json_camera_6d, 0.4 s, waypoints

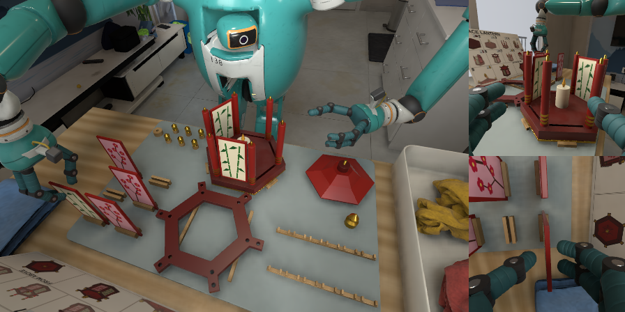R -364 64 508, 5 71 70, -33 68 -66, 22, tips 0 -20 146, 12 19 147, -12 19 146. L 220 -77 596, -98 18 -8, -19 -72 67, 89, tips 0 54 145, 12 -53 146, -12 -53 147. Base. Camera 1340, -7 -67 -74
{"right": {"position": [-0.364, 0.064, 0.508], "rotation": [0.943, 0.200, -0.268, -0.330, 0.678, -0.657], "gripper": 0.022, "thumb": [0.000, -0.020, 0.146], "index": [0.012, 0.019, 0.147], "middle": [-0.012, 0.019, 0.146]}, "left": {"position": [0.220, -0.077, 0.596], "rotation": [-0.065, -0.668, -0.742, -0.187, -0.722, 0.666], "gripper": 0.089, "thumb": [0.000, 0.054, 0.145], "index": [0.012, -0.053, 0.146], "middle": [-0.012, -0.053, 0.147]}, "base": [0.000, 0.000, 0.000]}

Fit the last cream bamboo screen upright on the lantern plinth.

{"right": {"position": [-0.360, 0.087, 0.533], "rotation": [0.943, 0.199, -0.266, -0.329, 0.674, -0.661], "gripper": 0.022, "thumb": [0.000, -0.020, 0.146], "index": [0.012, 0.019, 0.147], "middle": [-0.012, 0.018, 0.146]}, "left": {"position": [0.220, -0.077, 0.596], "rotation": [-0.064, -0.668, -0.742, -0.187, -0.722, 0.666], "gripper": 0.090, "thumb": [0.000, 0.054, 0.145], "index": [0.012, -0.053, 0.146], "middle": [-0.012, -0.053, 0.147]}, "base": [0.000, 0.000, 0.000]}
